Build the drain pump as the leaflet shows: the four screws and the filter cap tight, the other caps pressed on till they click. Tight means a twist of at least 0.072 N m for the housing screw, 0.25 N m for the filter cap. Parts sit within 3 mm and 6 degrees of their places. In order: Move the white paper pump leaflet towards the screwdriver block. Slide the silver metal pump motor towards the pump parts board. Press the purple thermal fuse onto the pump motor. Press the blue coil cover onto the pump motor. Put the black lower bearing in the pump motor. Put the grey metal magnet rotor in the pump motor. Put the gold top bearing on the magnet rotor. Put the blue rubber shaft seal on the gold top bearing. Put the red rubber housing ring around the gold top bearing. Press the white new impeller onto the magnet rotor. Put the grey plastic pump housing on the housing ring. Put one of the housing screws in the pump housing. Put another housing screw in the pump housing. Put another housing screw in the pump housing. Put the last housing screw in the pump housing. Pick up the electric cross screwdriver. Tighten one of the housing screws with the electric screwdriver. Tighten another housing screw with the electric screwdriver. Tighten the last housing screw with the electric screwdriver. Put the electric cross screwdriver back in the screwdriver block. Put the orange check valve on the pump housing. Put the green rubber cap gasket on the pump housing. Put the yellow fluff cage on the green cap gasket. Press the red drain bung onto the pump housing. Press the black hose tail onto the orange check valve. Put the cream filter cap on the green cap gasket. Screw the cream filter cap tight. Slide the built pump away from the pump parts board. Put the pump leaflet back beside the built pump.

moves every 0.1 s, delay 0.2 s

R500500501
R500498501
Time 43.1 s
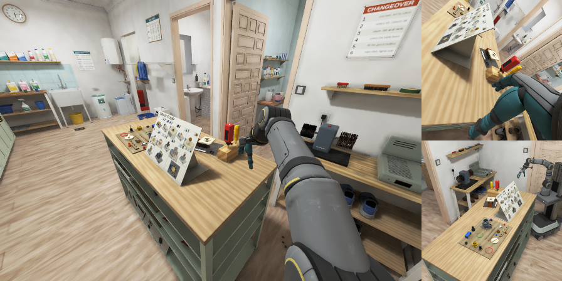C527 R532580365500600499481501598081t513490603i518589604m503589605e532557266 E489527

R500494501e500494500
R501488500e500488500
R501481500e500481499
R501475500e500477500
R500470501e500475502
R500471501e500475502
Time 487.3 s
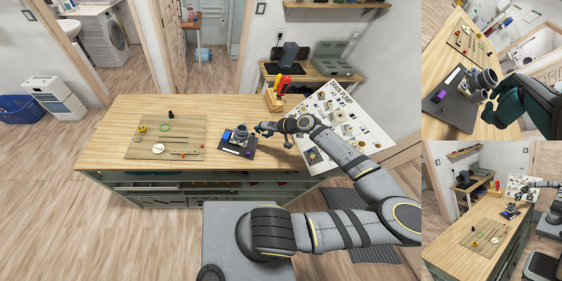C553 R557638361493597522417482552002t515528589i515549590m505536561e600591262 E500553

R500502499503486499500e499499509
R500503499503486499500e499499508
R499503499503486499500e498497510
R499503499502486499500e498497511
R499502499502486499500e497496511
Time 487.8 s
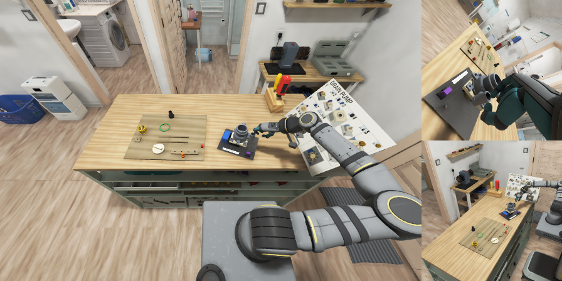C553 R557638361490596524408481534006t514526591i515553592m505536562e600591265 E500553

R499502499503486499500e497496511
R499502499503486499500e497496511
R500503500503486498500
R500503500503486498500
R500503499503486499500e498501512
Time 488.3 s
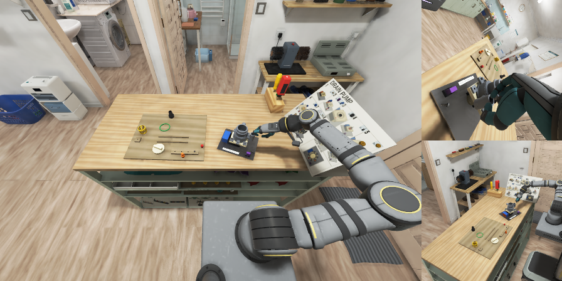C553 R556640360485595526402482510006t514526591i515553592m505536562e599590270 E500553

R500503499503486499500
R499503499503486499500e497499512
R499503499503486499500
R500503499503486499500e496499513
R500503499503486499500e495496513
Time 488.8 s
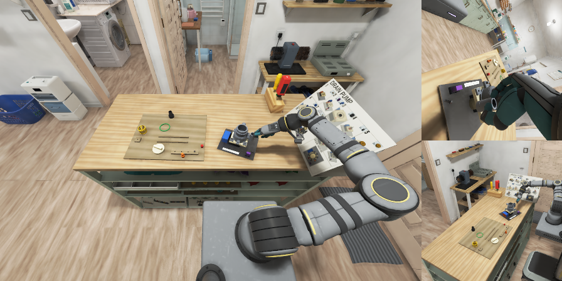C553 R556641360481594527402484488006t514526591i515553592m505536562e598591275 E500553

R499503500503486498500
R499502500503486498500
R499503499502486499500
R499502499502486499500
R499503499503486499500
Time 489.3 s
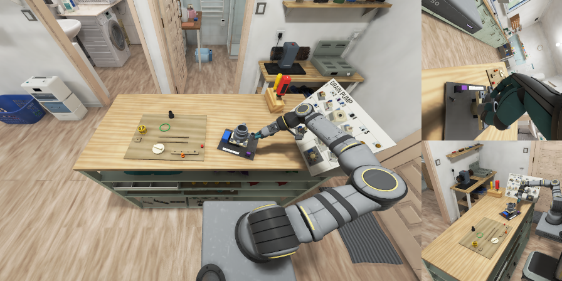C553 R555642359477594527407487466006t514526591i515553592m505536562e596590280 E500553

R498503499503486499500e495499511
R499503499503486499500e492494513
R499502500503486498500
R500502500503486498500
hold
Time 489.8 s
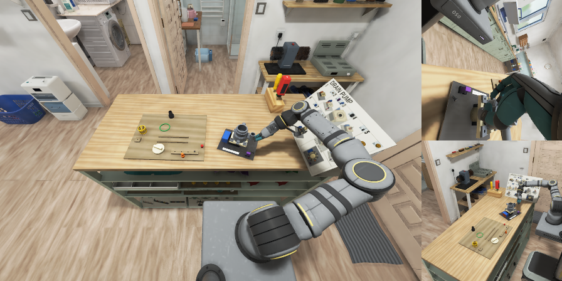C553 R555644359472593525416490446006t514526591i515553592m505536562e595591285 E500553

R500501500501495500500
R500500500500499500500
hold
hold
R500501500501495500500
R500502499502490499500
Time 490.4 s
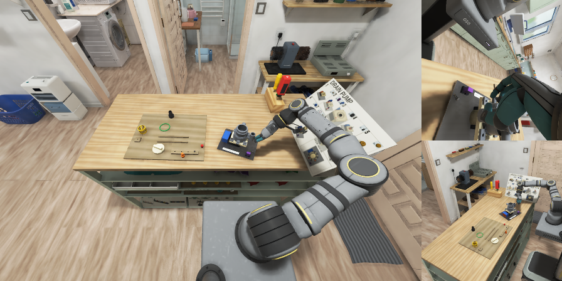C553 R554644358471593524422492437006t514526591i515553592m505536562e593591288 E500553

R499503499503487499500
R499503500503486499500
R499503500503484499500
R499503500504482498500
R500504499504481498500
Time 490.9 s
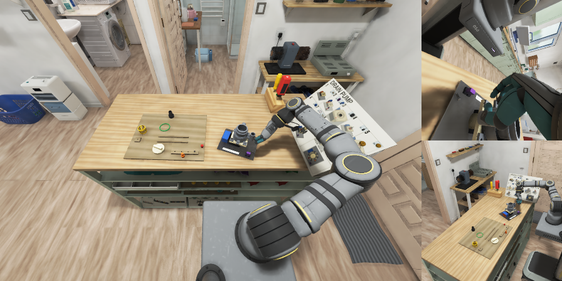C553 R554645358468592523433495426006t514526591i515553592m505536562e592592291 E500553

R499505499504481498500
R498508498502487499500
R497512498
R497522496e501503500
R497531494e500500500
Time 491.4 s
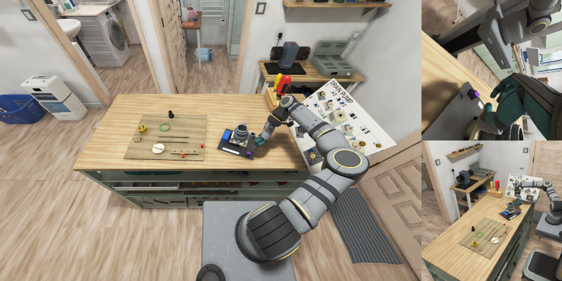C553 R554647357465592519454501411006t514526591i515553592m505536562e590594296 E500553

R498535494e500502501
R499532496
R499521498
hold
hold
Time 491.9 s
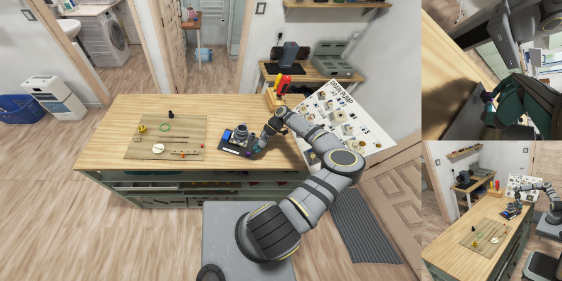C553 R552661355464592518455500411006t514526591i515553592m505536562e590596297 E500553

hold
hold
R500506500t500498500i500501500
R499512500501501500500
R499514500i500501500
R499512500500501500500
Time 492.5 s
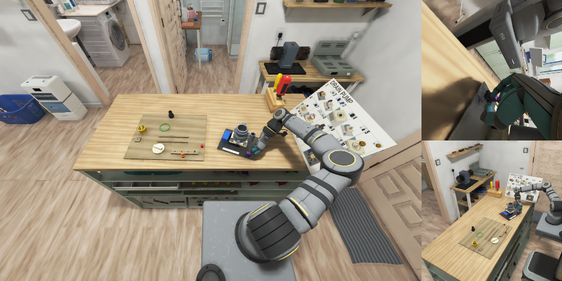C553 R552663355465592519455501411007t514525591i515553592m505536562e590597297 E500553

R500510500
R500509500
hold
hold
R498504502
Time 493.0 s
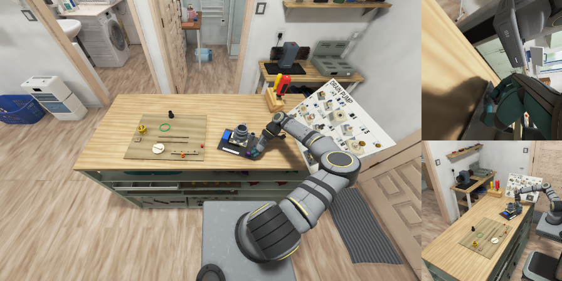C553 R552667355464591519454500411008t514524591i515554592m505536562e590599298 E500553

hold
hold
R498501502
R498500502
Rm500501501
R497500502
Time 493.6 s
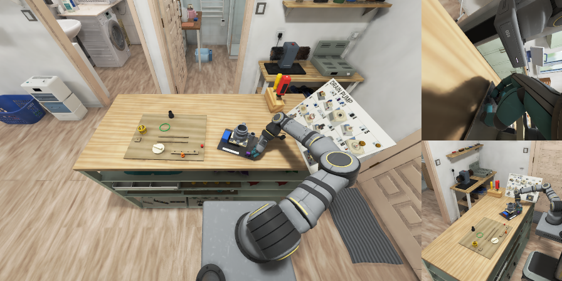C553 R552668355465592519454501411008t514525590i515554591m505536562e590600298 E500553

R497501502i499501501
hold
hold
Rm501500500
Rt500504500i500496500
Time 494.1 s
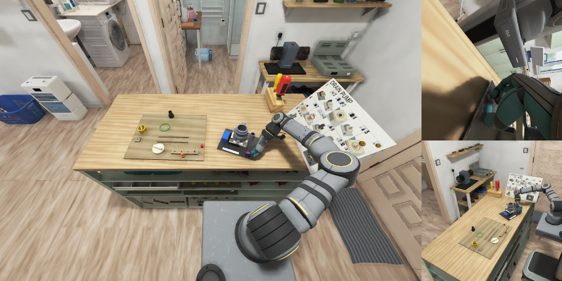C553 R552668355465592519454501411009t514524590i515554591m505537563e590600298 E500553

Rt500505500
Ri500495500
Ri500495500
Ri500495500m499500500
Rt500502500i500496500
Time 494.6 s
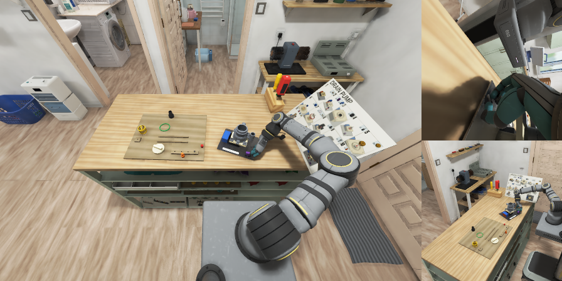C553 R552668355464591519454501411003t514528590i515551591m506537563e590600298 E500553

Rt500503500i500496500
Rt500503500i500496500
Rt500504500
R499500501t501500500i500500501
R499499501t501502499i501498499m501500498
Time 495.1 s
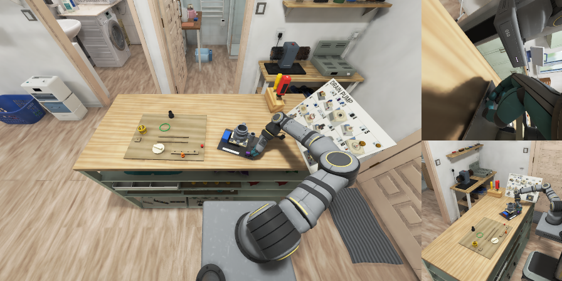C553 R552668355465592519454501411000t514531590i516545591m505536562e590600298 E500553

R499498501t501502498m501500497
R499496501t500503498i500497498
R499494501m500500497
R499491501t500502499m500500497
R499490501
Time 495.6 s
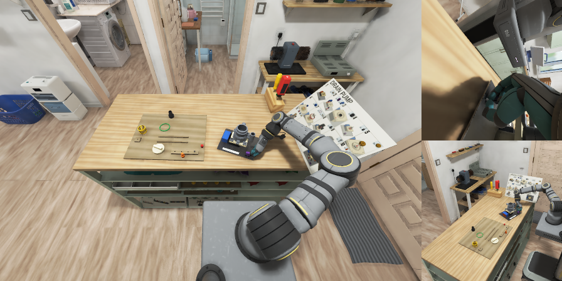C553 R552667355465592519454501411000t515532590i516545591m505536559e590600297 E500553

R500489500i500498499m500500498
R500488500m500500499
R500489500
Rm500500501
R499497500
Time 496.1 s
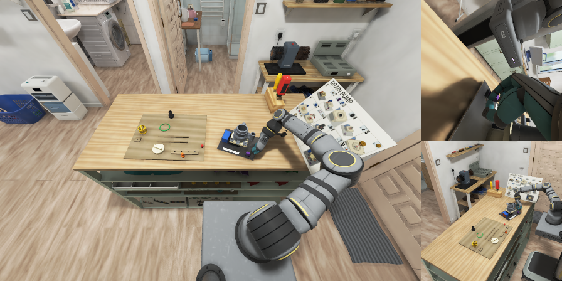C553 R552663355465592519454501411000t514532590i516545591m505537556e590598297 E500553

hold
hold
hold
R503500500499506499500
R506499499498511498500
R508499498497516498500
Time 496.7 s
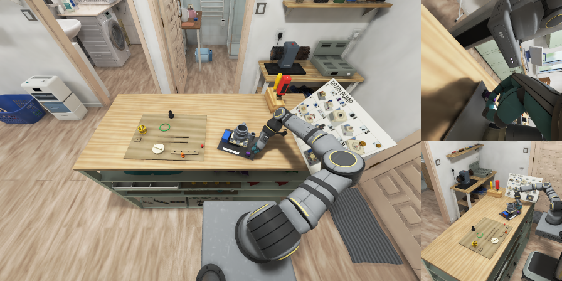C553 R551661355465592519453501412000t514532590i516545591m506537557e590597297 E500553

R509499498496519498500
R509499498496520498500
R510499498496520498500
R510500497496520498500e505491486
R510500498495520498500e503489487
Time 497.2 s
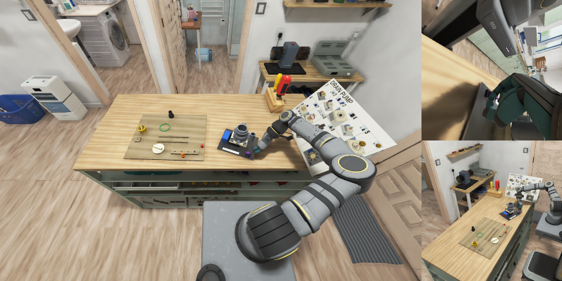C553 R555661355474594523432499427000t514532590i516545591m506537557e593595292 E500553

R510501498495520497500t500501500
R510501499495520497500
R509502498496519498500
R509502498496519498500i500497499
R509503498496520498500
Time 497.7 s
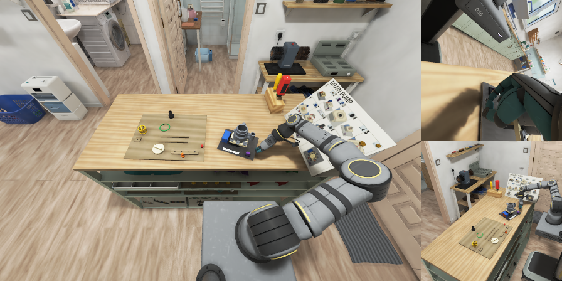C553 R560662354485596522413498451000t514532590i516544591m506537557e594591286 E500553

R509503499496520497500
R510504499496520497500t501503499
R510504499496520497500
R509505499496520498500
R507505499496518498500
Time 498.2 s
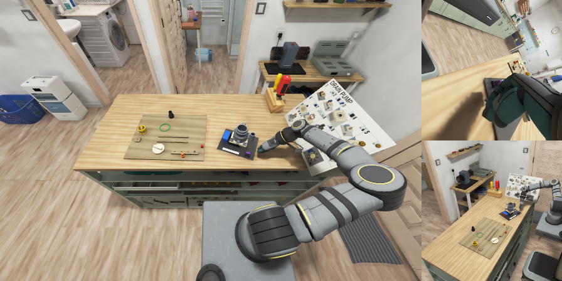C553 R565664353495598519402499480000t514531591i516544592m506537557e595588280 E500553

R505507499497514498500
R504509499498509499500
R503511499
R502512499
R501510500
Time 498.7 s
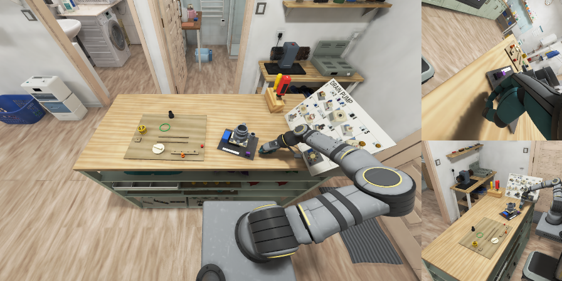C553 R568667353502599515400501503000t515532591i516544592m506537557e595585277 E500553

R500507501
hold
R500501500
R500501500
hold
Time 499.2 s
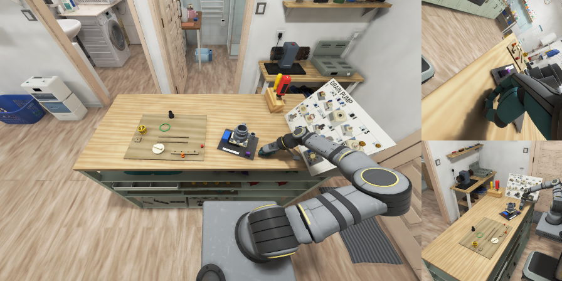C553 R569670353501599515400501503000t515532591i516544592m506537557e596587278 E500553

hold
Rt500501499i500499499
Rt500500501i500499500
Rt500499500i500501500
Rt500498500i500502500
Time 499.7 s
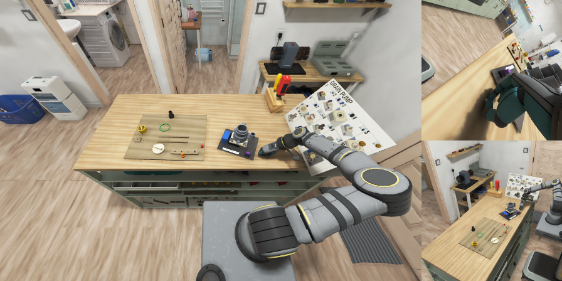C553 R569670352502599515400501503000t515532591i516544592m506537557e596587278 E500553

Rt500497500i500503500
Rt500495500i499507500m500500501
Rt500492500i499510500m500500502
Rt500495500i499508500m500500504
hold
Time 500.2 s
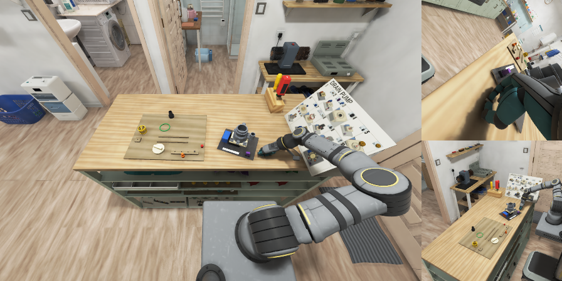C553 R569671352502599515400501503001t515528591i516548592m506537557e596587278 E500553

Rm500500503
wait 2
R500496501496500500500
R500492502492500500500
R500491504487500500500
R500494504483500500500e489500528
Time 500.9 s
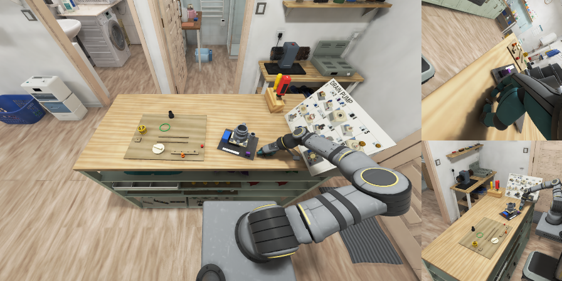C553 R569671352502599515400501503010t515524591i515556592m506536562e596587278 E500553

R500497504480500501500e488505532
R500498504479500501500
R500498504479500501500
R500498504479500500500
R500499504479500500500
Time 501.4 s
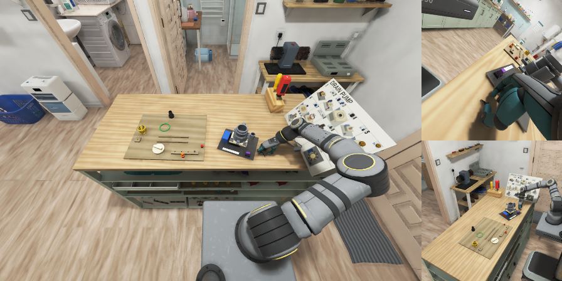C553 R569668353501600492400501502010t515524591i515556592m506536562e592588289 E500553

R500500504479500500500
R500500504481500500500
R500500503483500500500
R500499501489500500500
hold
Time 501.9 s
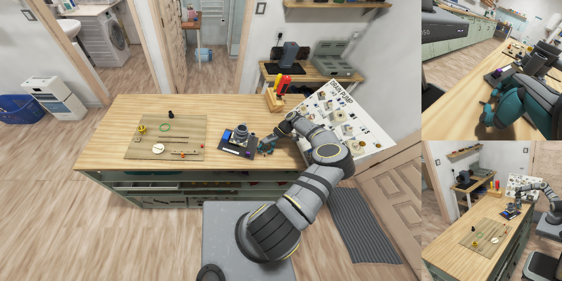C553 R569667353500591458400501502010t515524591i515556592m505536562e585597302 E500553

hold
R500500500
hold
R500501500
R501505500500499500500
R501509499500497500500
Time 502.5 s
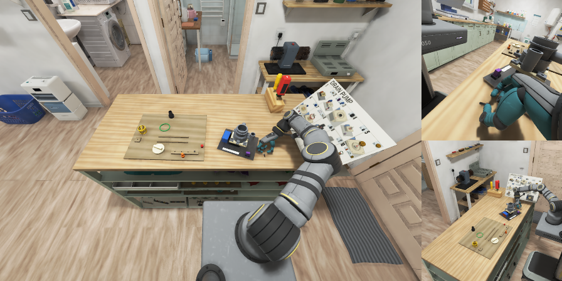C553 R569667353500586449400501502010t515524591i515556592m506536562e583600306 E500553

R501510500
R501509500
R501506500
hold
hold
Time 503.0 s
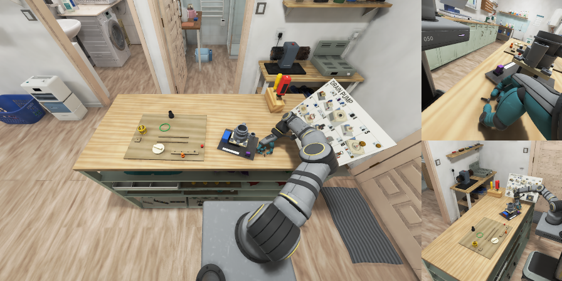C553 R569671353501586449400501499010t515524591i515556592m506536562e582603307 E500553

hold
R499499499
R499498499
R499498499
R499499499
R499500499
R500501499
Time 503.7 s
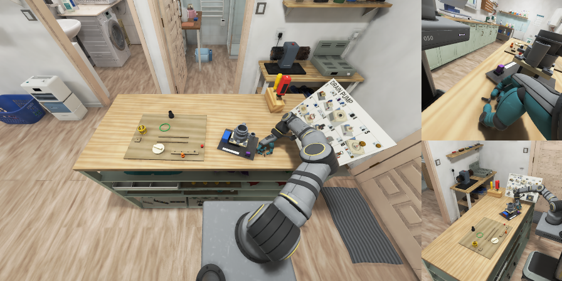C553 R569671353501586449400501499010t515524591i515556592m506536562e583603307 E500553

hold
hold
hold
Rt500503500i500497500
Rt500505500i500495500
Ri501495500
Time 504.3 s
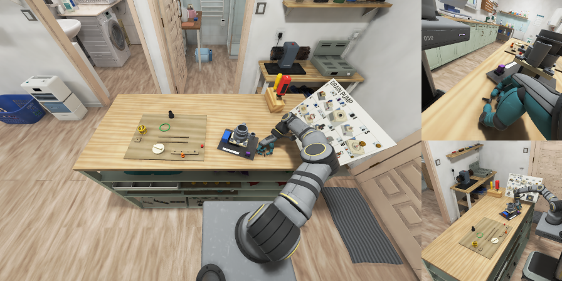C553 R569671353501586449400501499010t515524591i515556592m505536562e583603307 E500553

Ri501495500
Ri501495500
Rt500501500i500495500
Rt500502500i500495500
Rt500500499i500499499
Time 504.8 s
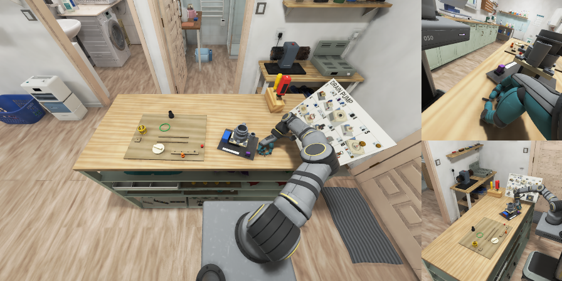C553 R569671353501586449400501499002t515528591i516549592m506536562e583603307 E500553

Rt500501498i500499498m500500498
Rt500503498i501497498m500500497
hold
Rm500500497
hold
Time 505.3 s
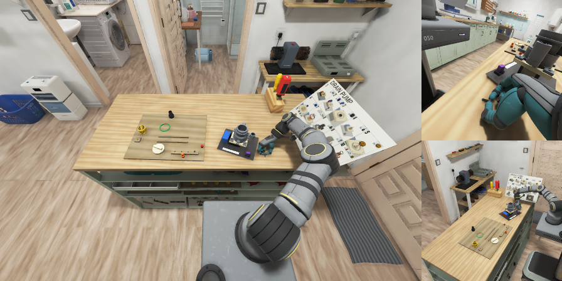C553 R569671353501586449400501499000t515529590i516546591m506537561e583603307 E500553

hold
R500499500
hold
R500497500
R500496500
R500495500
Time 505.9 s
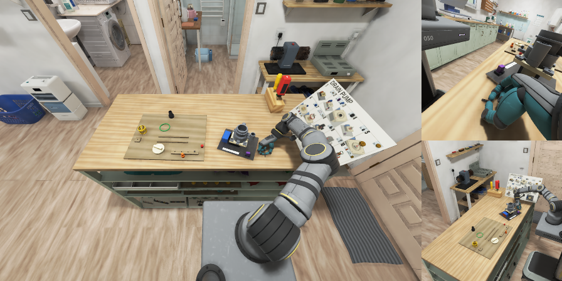C553 R569671353501586449400501499000t515529590i516546591m506537558e583603307 E500553

R500494500
R500492501
R500490501
R500487500
R500486499e499490498
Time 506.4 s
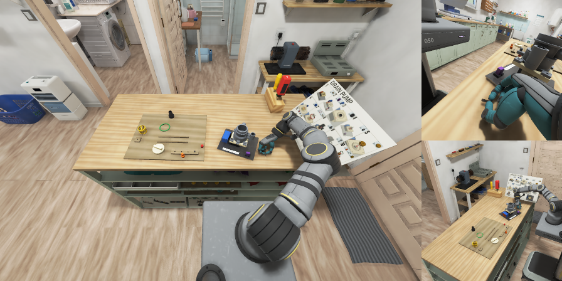C553 R569669353501586449400501500000t515529590i516546592m506537558e583601306 E500553

R500490499e499492499
R500495500e498495500
hold
hold
hold
